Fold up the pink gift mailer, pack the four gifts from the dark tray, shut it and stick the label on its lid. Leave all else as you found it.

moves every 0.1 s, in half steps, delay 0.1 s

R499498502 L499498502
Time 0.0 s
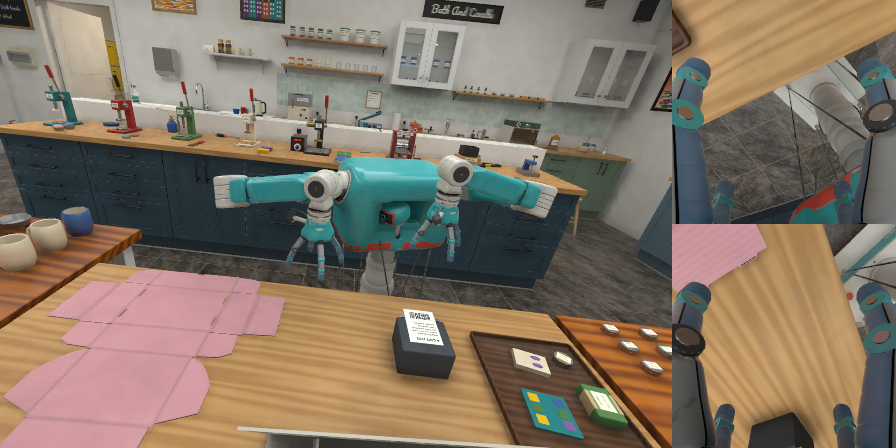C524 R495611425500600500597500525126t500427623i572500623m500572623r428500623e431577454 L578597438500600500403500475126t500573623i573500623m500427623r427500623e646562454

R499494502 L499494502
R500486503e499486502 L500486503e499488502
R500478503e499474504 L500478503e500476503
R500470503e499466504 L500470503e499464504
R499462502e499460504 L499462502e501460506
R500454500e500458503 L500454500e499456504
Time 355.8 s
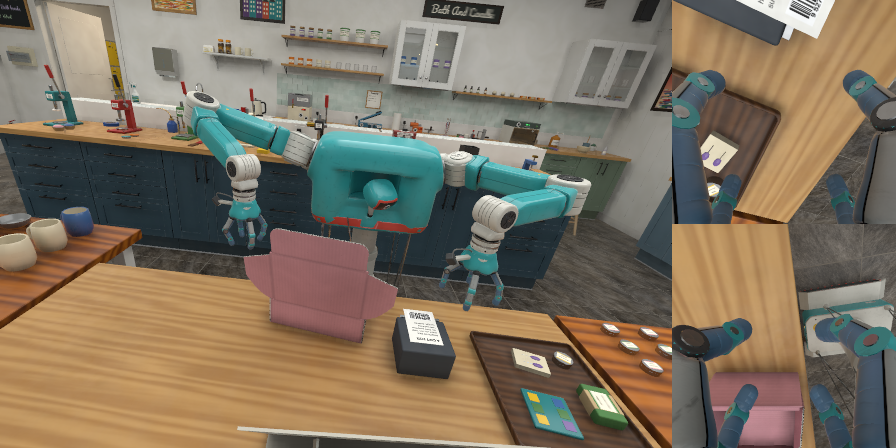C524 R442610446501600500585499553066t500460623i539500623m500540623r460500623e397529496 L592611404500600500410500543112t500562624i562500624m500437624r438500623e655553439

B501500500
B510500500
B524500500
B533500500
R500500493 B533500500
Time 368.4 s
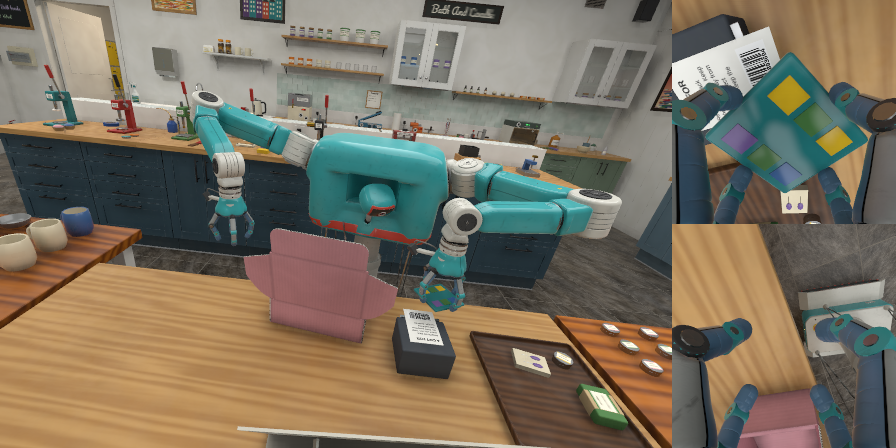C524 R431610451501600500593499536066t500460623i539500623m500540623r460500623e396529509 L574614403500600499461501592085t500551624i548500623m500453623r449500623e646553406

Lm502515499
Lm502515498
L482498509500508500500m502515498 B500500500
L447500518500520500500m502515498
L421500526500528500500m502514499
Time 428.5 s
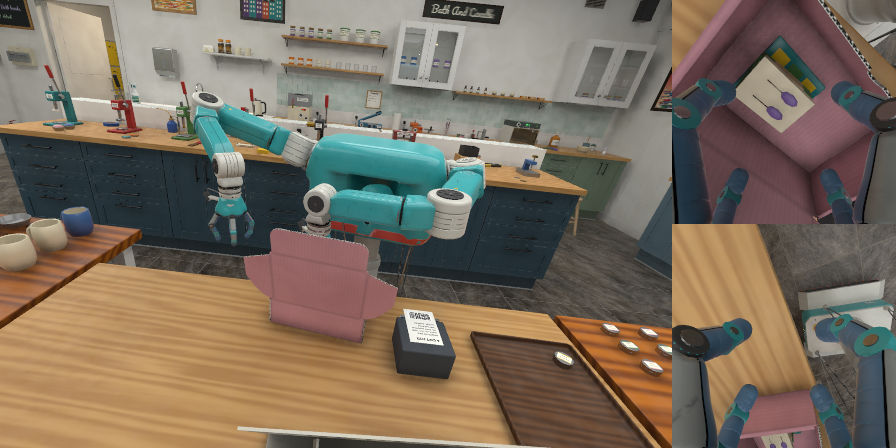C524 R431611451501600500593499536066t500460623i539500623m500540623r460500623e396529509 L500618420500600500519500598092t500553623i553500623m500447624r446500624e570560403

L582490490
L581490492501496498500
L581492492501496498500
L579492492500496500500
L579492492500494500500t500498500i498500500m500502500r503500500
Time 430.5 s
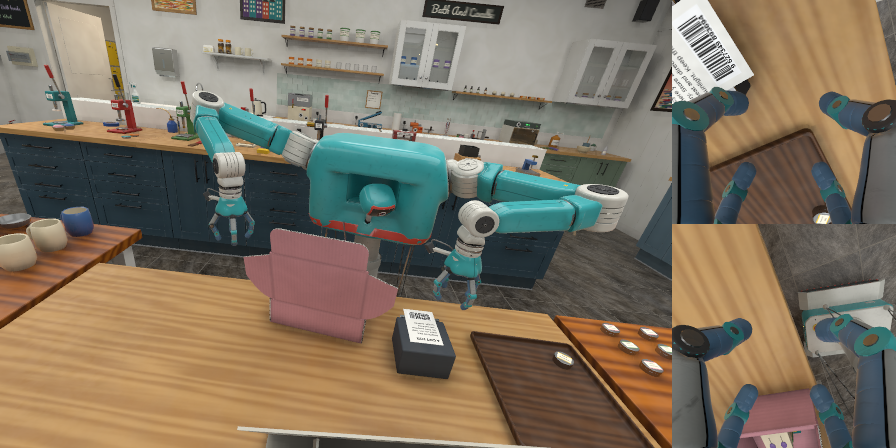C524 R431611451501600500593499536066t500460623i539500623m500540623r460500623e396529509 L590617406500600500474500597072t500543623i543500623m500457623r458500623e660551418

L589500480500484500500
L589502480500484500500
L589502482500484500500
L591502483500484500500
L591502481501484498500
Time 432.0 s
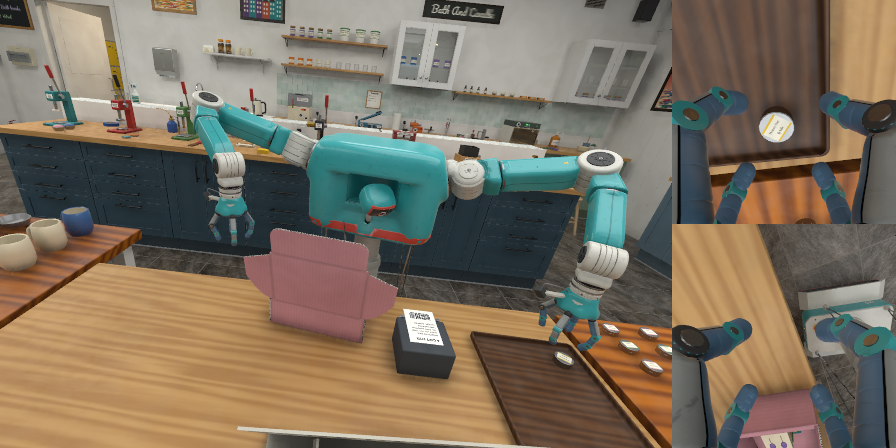C524 R431610451501600500593499536066t500460623i539500623m500540623r460500623e396529509 L653630389500600500445499584072t500543623i543500623m500457623r458500623e676539446

L525518488
L510504497
hold
hold
L500510500
L502526501
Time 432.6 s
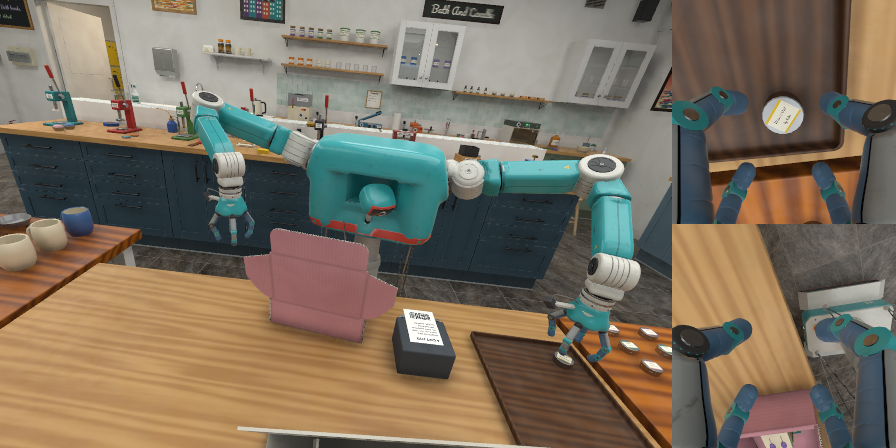C524 R431610451501600500593499536066t500460623i539500623m500540623r460500623e396529509 L656633387500600500445500584072t500543623i543500623m500457623r458500623e676541445

L504532501e496510486
L504530501
L500522500
L499516502
L499512502
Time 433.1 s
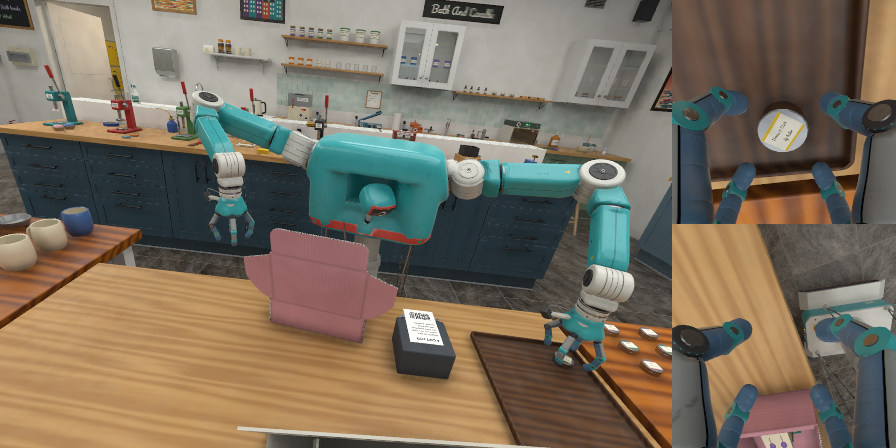C524 R431611451501600500593499536066t500460623i539500623m500540623r460500623e396529509 L656641387500600500445500584072t500543623i543500623m500457623r458500623e676544442

L499512502
L500512500
L502512501
L502506501
hold
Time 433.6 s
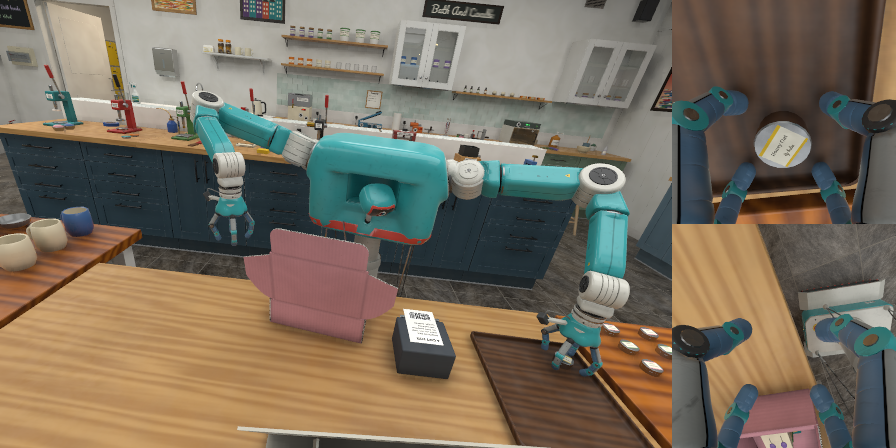C524 R431611451501600500593499536066t500460623i539500623m500540623r460500623e396529509 L657645387500600500445500584072t500543623i543500623m500457623r458500623e675546441

hold
Lt500496500i496500500m500504500r504500500
Lt500495500i495500500m500505500r505500500
Lt500495500m500505500r505500500
Lt500495500i495500500m500505500r505500500
Lt500495500i495500500m500505500r505500500
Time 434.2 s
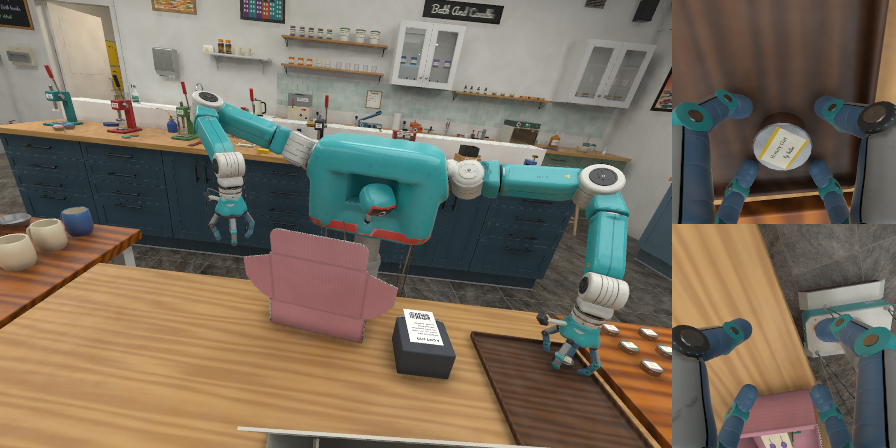C524 R431611451501600500593499536066t500460623i539500623m500540623r460500623e396529509 L656645387500600500445500584062t500537623i538500623m500462623r462500623e675546440

Lt500496500m500505500
Lt500498500m500503500
Lt500494499i492500499m500508498r509500498
Lt500495500i494500500m500505500r505500500
Lt500494500i494500500m500505500r505500500
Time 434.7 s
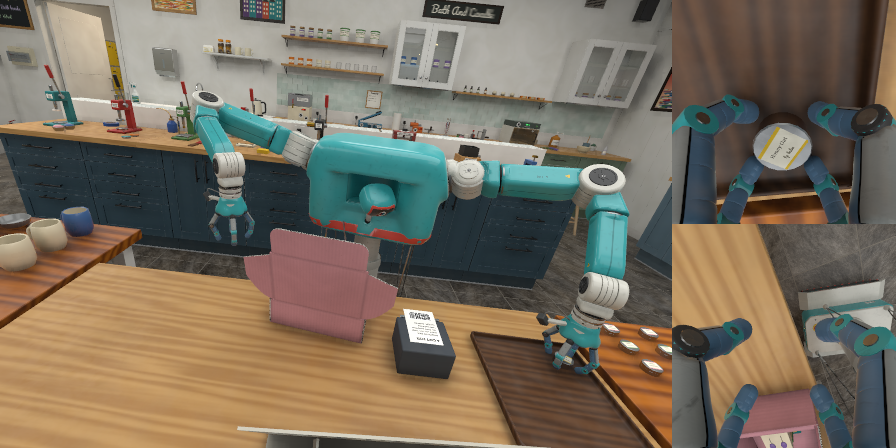C524 R431611451501600500593499536066t500460623i539500623m500540623r460500623e396529509 L656645387500600500445500584047t500530623i531500622m500470622r470500622e675546440

Lt500497499i495500499m500505499r505500499
Lt500498500i498500500m500502500r502500500
Lt500496501i497500501m500504501r504500501
Lt500497501i497500501r503500501
Lt500497500i496500500m500504500
Lt500497498i495500498m500505498r505500498
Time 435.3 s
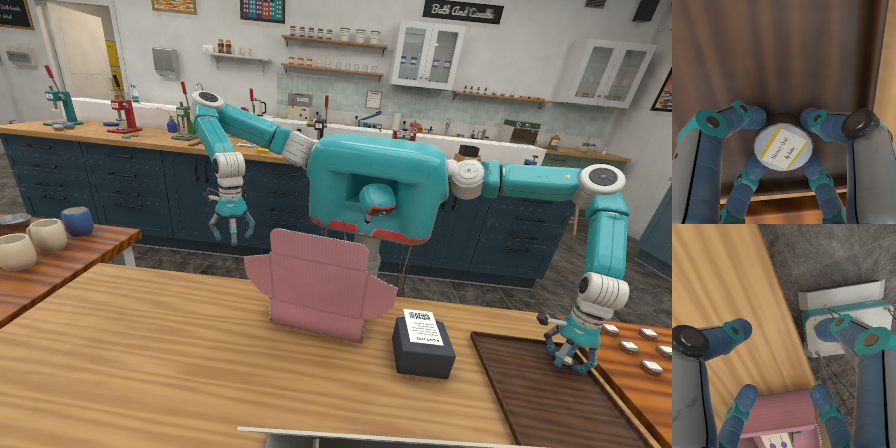C524 R431611451501600500593499536066t500460623i539500623m500540623r460500623e396529509 L656645387500600500445500584038t500525623i526500623m500474623r475500623e675546441

Lt500492496i489500495m500511495r511500495
Lt500489495i484500493m500516493r516500493
Li485500494
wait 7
L499492502
L499486502
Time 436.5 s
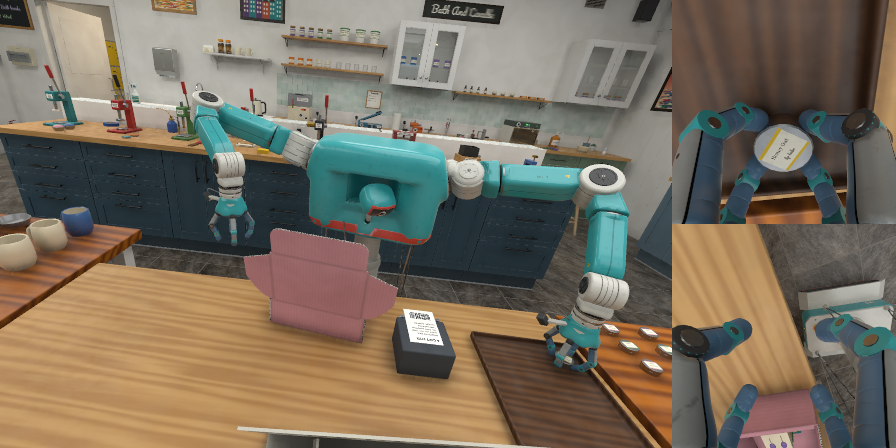C524 R431611451501600500593499536066t500460623i539500623m500540623r460500623e396529509 L656645387500600500445500584036t500524622i525500622m500475622r476500623e675546441

L500484500
L502482501
L502468501
L499456502
L499450502
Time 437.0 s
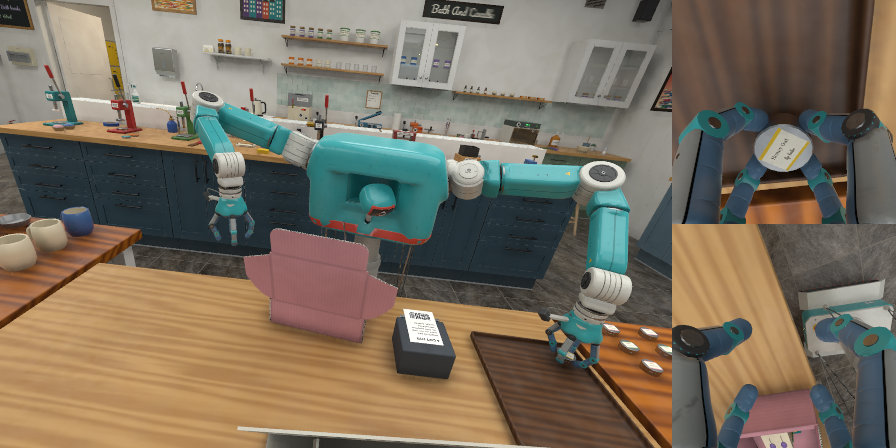C524 R431611451501600500593499536066t500460623i539500623m500540623r460500623e396529508 L657640387500600500445500584036t500524622i525500622m500475622r476500623e676543443

L502454501
L502470501
hold
hold
hold
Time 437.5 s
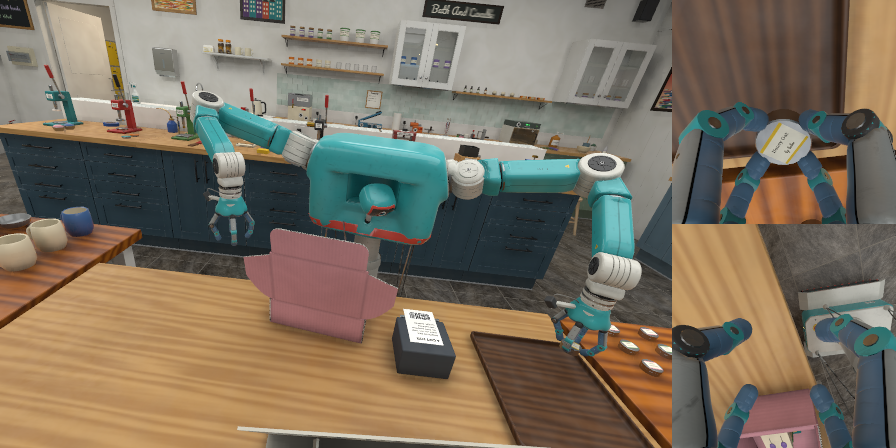C524 R431611451501600500593499536066t500460623i539500623m500540623r460500623e396529508 L657632388500600500445500584036t500524622i525500622m500475622r476500622e676540445

hold
L485478514
L467460527
L461450533
L461448533
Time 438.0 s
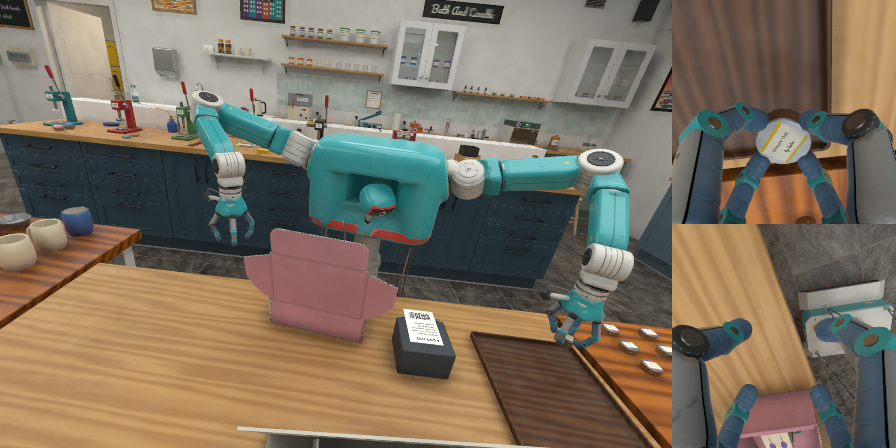C524 R431611451501600500593499536066t500460623i539500623m500540623r460500623e396529508 L651626392500600500445500584036t500524622i525500622m500475622r476500622e677536449

L462450531
L460454529
L445470525
L428486519
L422494517
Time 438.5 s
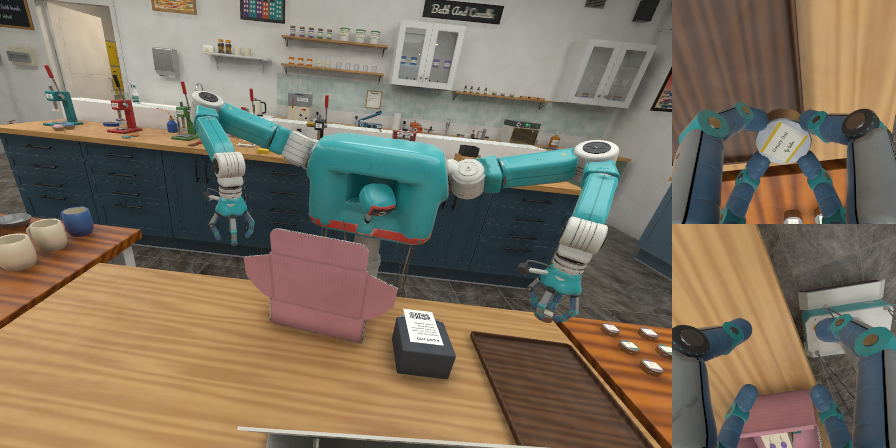C524 R431610451501600500593499536066t500460623i539500623m500540623r460500623e396529508 L637617399500600500445500584036t500524622i525500622m500475622r476500622e676533451

L423496515
L421494515
L421492515
L423492514
L425494514e477526443
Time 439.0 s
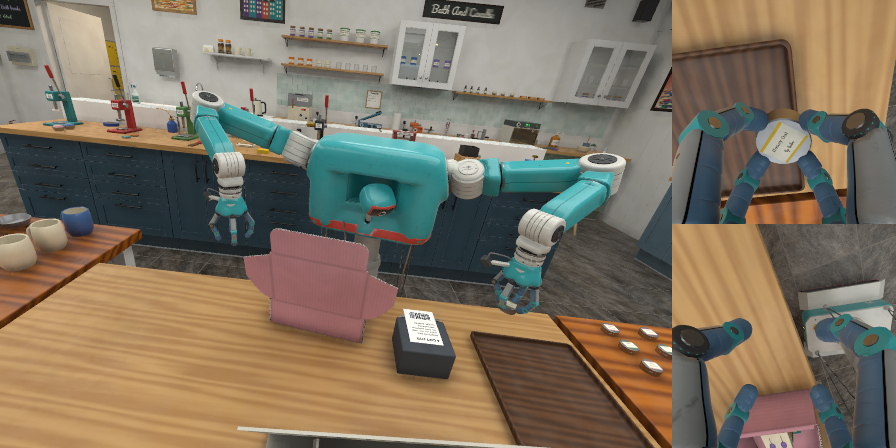C524 R431611451501600500593499536066t500460623i539500623m500540623r460500623e396529509 L615616403500600500445500584036t500524622i525500622m500475622r476500622e674540439

L423494514e470524439
L423492514
L423492515
L419492519
L419492519
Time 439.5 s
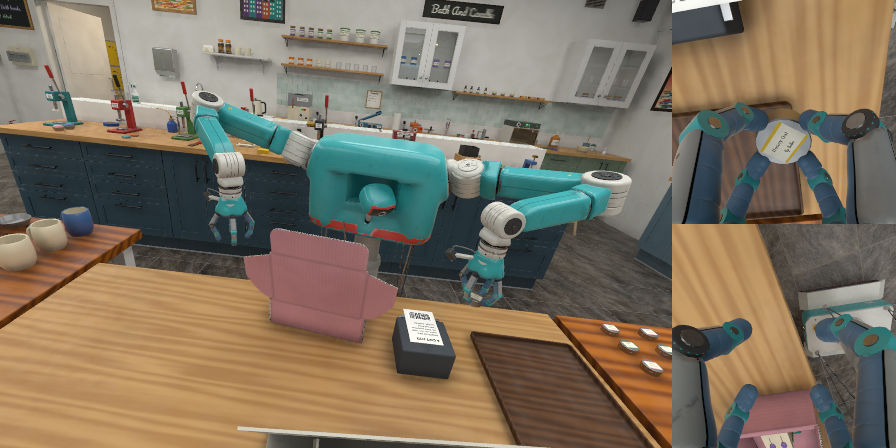C524 R431610451501600500593499536066t500460623i539500623m500540623r460500623e396529509 L594615407500600500445500584036t500524622i525500622m500475622r476500622e663548422

L420494517
L419494514
L419494514
L419496514
L420498512e415514453
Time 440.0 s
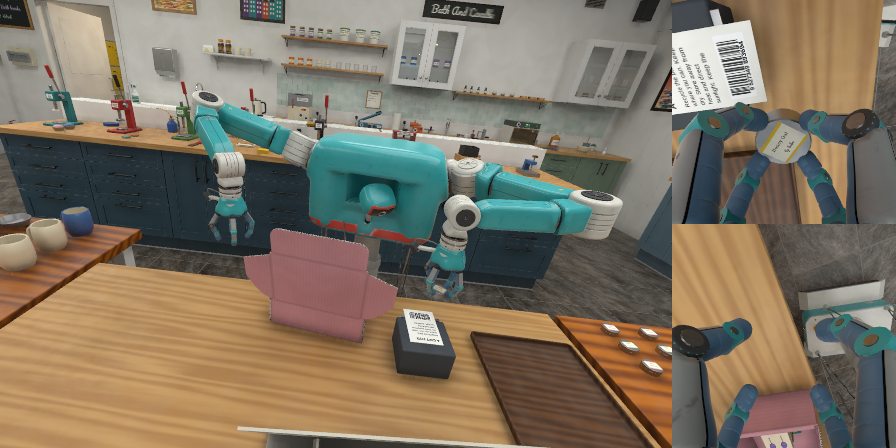C524 R431611451501600500593499536066t500460623i539500623m500540623r460500623e396529509 L572615410500600500445500584036t500524622i525500622m500475622r476500622e644556405

L420498512
L420498512
L421500513
L421500513
L421498513
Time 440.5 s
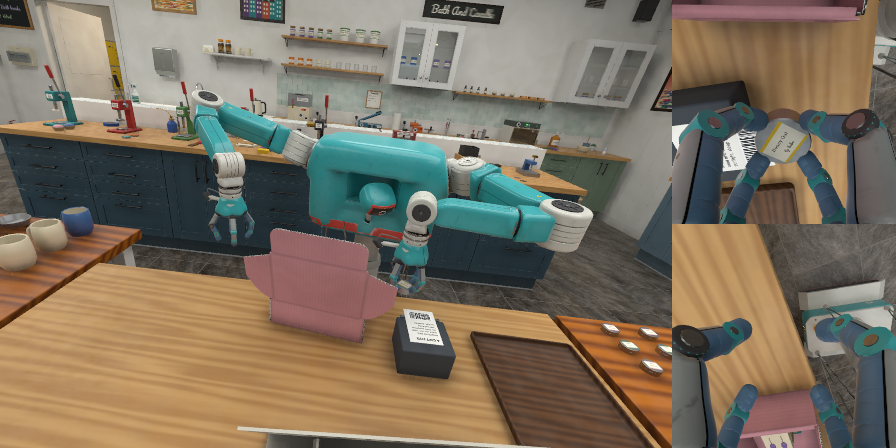C524 R431611451501600500593499536066t500460623i539500623m500540623r460500623e396528508 L550615413500600500445500584036t500524622i525500622m500475622r476500622e620559396

L421498513
L421500515
L423500515
L433500509
L446500502
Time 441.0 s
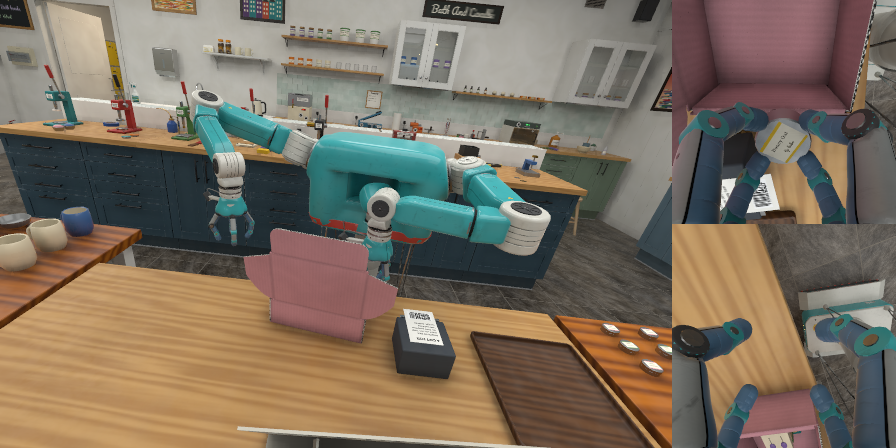C524 R431611451501600500593499536066t500460623i539500623m500540623r460500623e396528508 L529616416500600500445500584036t500524622i525500622m500475622r476500622e598561395

L455502501
L455502501
L453502503
L456502504
L474502502
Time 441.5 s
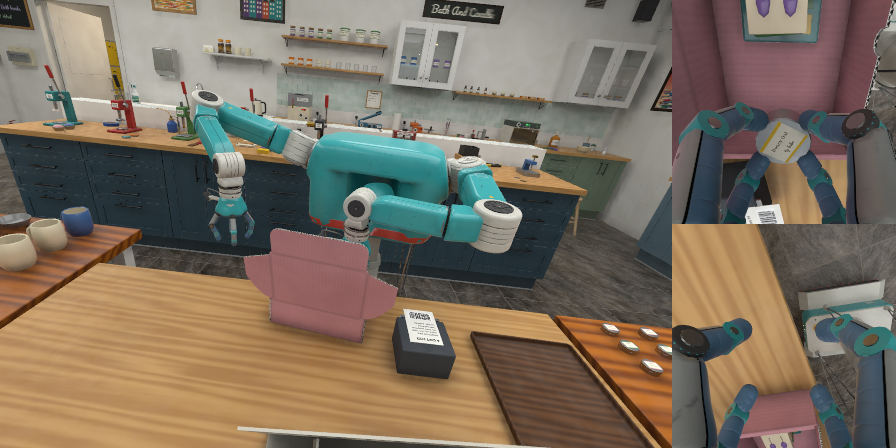C524 R431611451501600500593499536066t500460623i539500623m500540623r460500623e396528508 L517618417500600500445500584035t500524622i525500622m500475622r476500622e586562397

L491502501
L499518502
L501536503
L501544503
L502546501m500516493
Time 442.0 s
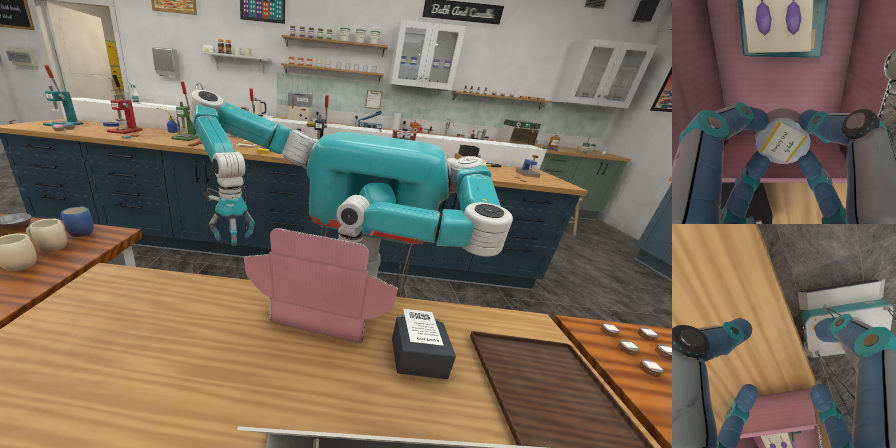C524 R431611451501600500593499536066t500460623i539500623m500540623r460500623e396528508 L515625417500600500445500584035t500524622i525500622m500475622r476500622e585566398

L502548501
L500548500
L499546502
L501544503
L502530501
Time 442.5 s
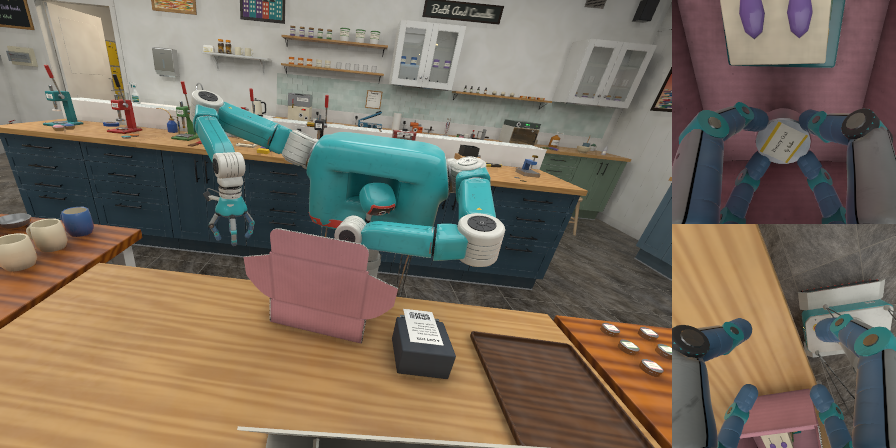C524 R431611451501600500593499536066t500460623i539500623m500540623r460500623e396528508 L515639417500600500445500584035t500524622i525500622m500476622r476500622e585574400

L500516500
L500510500
L500510500
L502510501
L501510503
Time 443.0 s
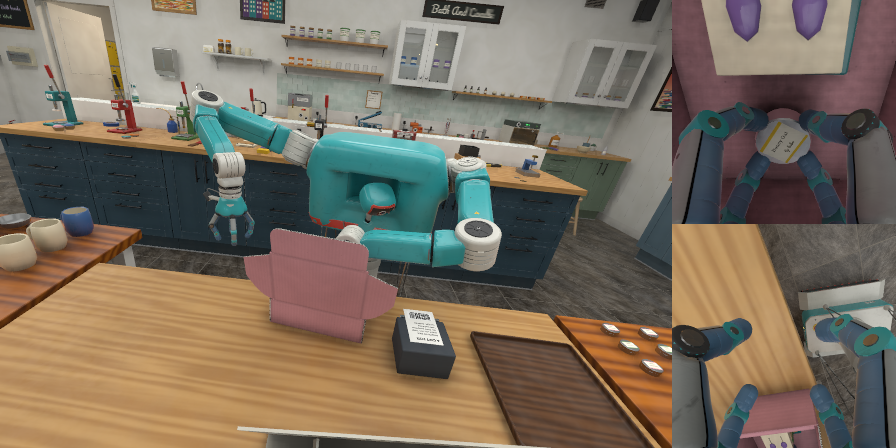C524 R431611451501600500593499536066t500460623i539500623m500540623r460500623e396528508 L515643416500600500445500584035t500524622i525500622m500476622r476500622e585576400

L499510502
L499510502
hold
hold
hold
hold
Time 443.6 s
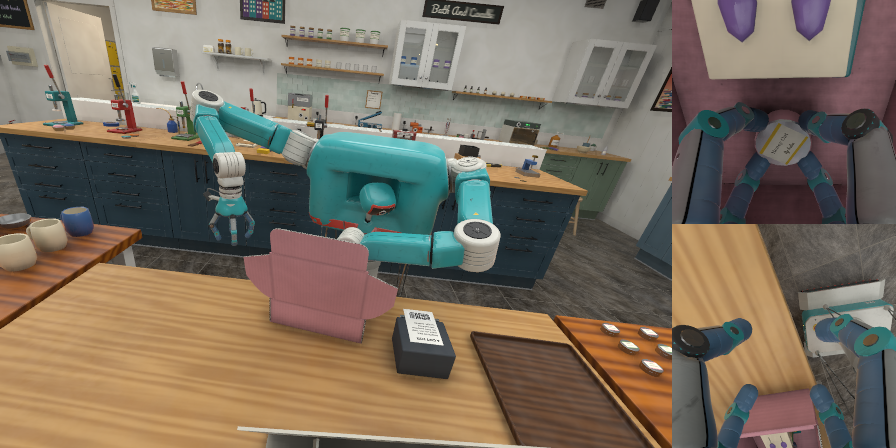C524 R431611451501600500593499536066t500460623i539500623m500540623r460500623e396528508 L515644416500600500445500584035t500524622i525500622m500475622r476500622e585577401

hold
Lt500496499i493500498m500508498r507500498
Lt500499500i499500500m500501500r501500500
Lt500502500i501500500m500499500r499500500
Lt500503500i502500500m500498500r498500500
Li502500500
L499498502
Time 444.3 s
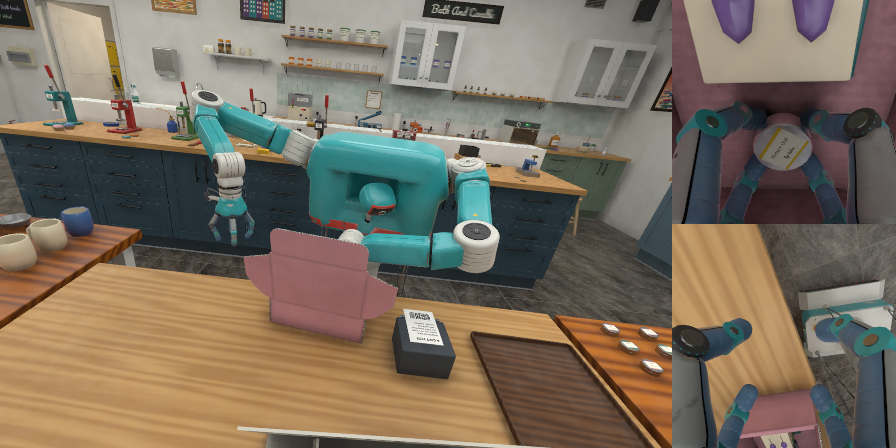C524 R431611451501600500593499536066t500460623i539500623m500540623r460500623e396528508 L515646416500600500445500584040t500527622i527500622m500473622r474500622e585577401

Lt500507500i508500500m500492500r492500500
Lt500510500i510500500m500490500r489500500
Lm500491501
Lt500505501i506500501r494500501
Lm500497501
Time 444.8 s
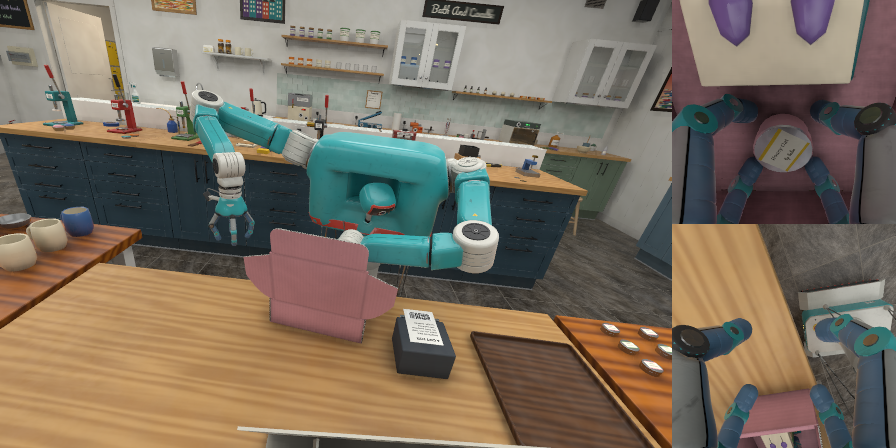C524 R431610451501600500593499536066t500460623i539500623m500540623r460500623e396528508 L515646416500600500445500584059t500537622i536500623m500465623r464500623e584577401

Lm500497500
Lt500501500m500497500r499500500
Lr498500500
Lm500499500
Lr499500500
L501482503
L501456503
L499436502
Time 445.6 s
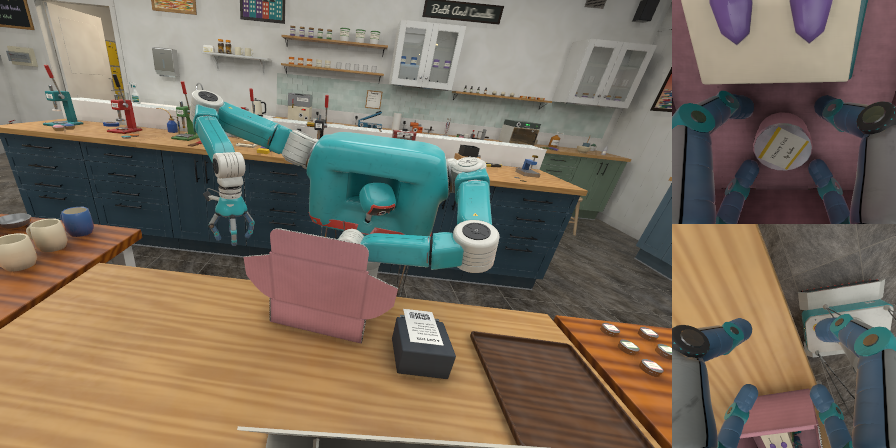C524 R431611451501600500593499536066t500460623i539500623m500540623r460500623e396528508 L515643417500600500445500584064t500539623i538500623m500461623r462500623e585575400

L499432504
L499432502
L502432501
L503432499
L503432499
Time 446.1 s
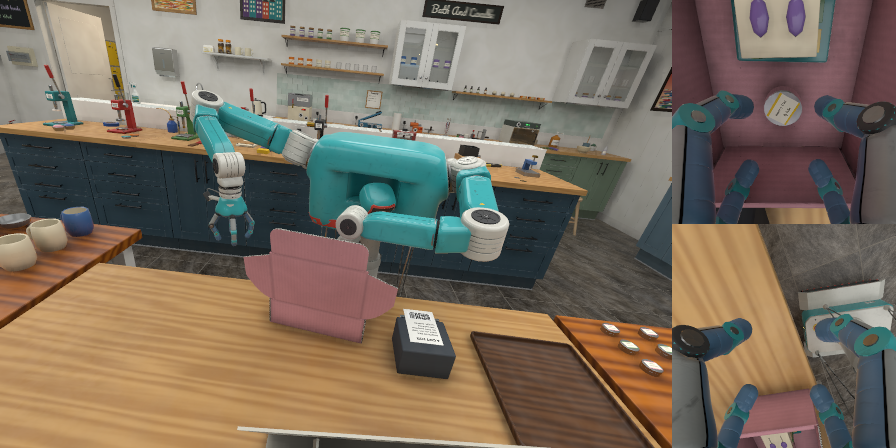C524 R431611451501600500593499536066t500460623i539500623m500540623r460500623e396528508 L515626417500600500446500584064t500539623i538500623m500461623r462500623e585565398

L503448499
L502474501
hold
L499496502
hold
R499494502 L499492502
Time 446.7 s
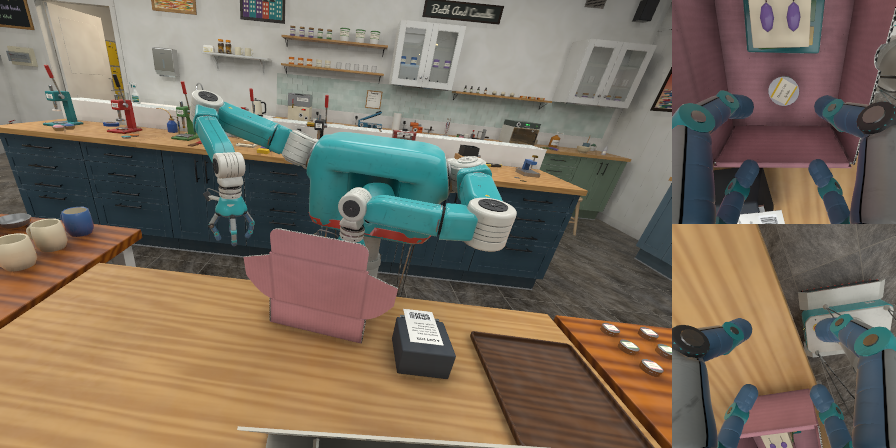C524 R431611451501600500593499536066t500460623i539500623m500540623r460500623e396528508 L516617416500600500445500584064t500539623i538500623m500461623r462500623e585561397

R499484502e496504505 L499484502e497486501
R502472501e495496507 L499472502e497470501
R501460503e495484507 L499460502e497458501
R500450500e495474507 L501450503e499450502
R499444502e497468508 L502444501e499446502
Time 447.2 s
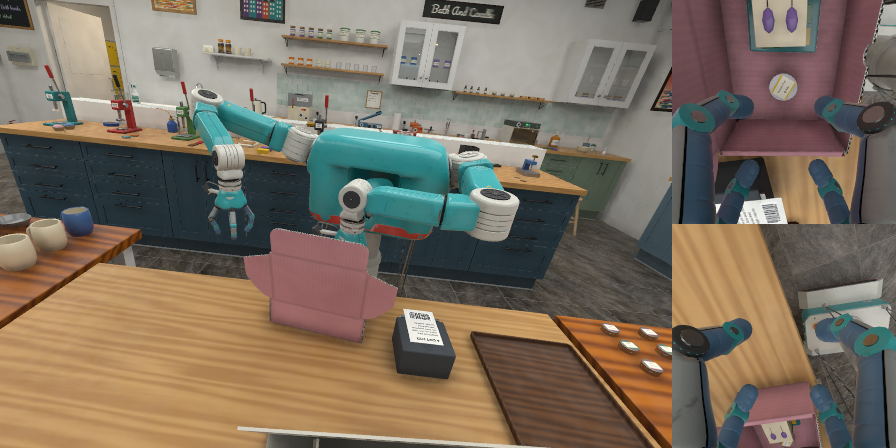C524 R431602451501600500593499536066t500460623i539500623m500540623r460500623e395525510 L515609416500600500445500584064t500539623i538500623m500461623r462500623e585553398

R501450503e499468504 L501452503e499452502
R502456501e497470501 L499456502e499458502
R502458501e497470501 L500456500e499458502
R500460500e497470501 L500460500e499460502
R499458502e497468501 L501458503e499458502
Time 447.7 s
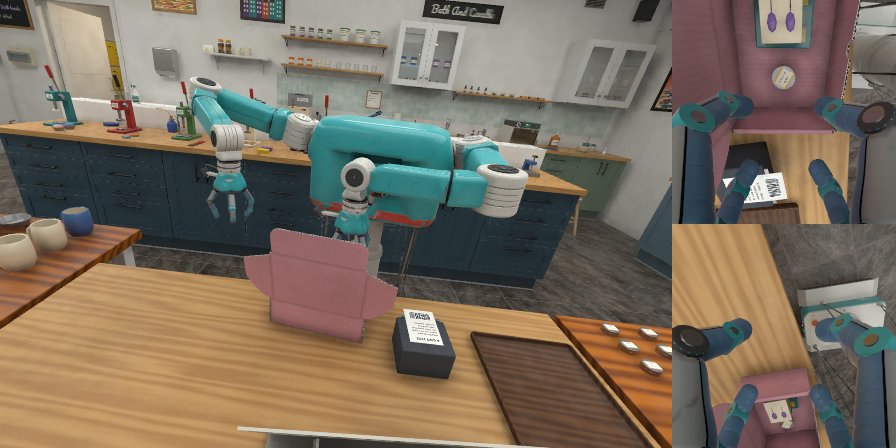C524 R431591451501600500593499536066t500460623i539500623m500540623r460500623e395517511 L515598416500600500445500584064t500539623i538500623m500461623r462500623e585540398

R499456502e497464501 L501456503e499456502
R501454503e497464501 L501454503e499454502
R502452501e497464501 L502454501e499454502
R502452501e499464502 L499452502e500452500
R499460502e499470502 L499460502e499460502
